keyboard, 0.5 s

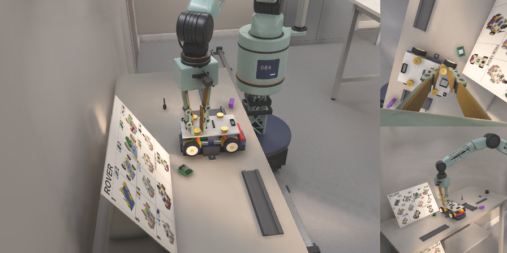R 5 671 949, 0 100 0, -94 0 -33, 30. Base. Camera 798, -2 58 81, 100 3 0

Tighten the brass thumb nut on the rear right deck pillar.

> d1 f2 x19
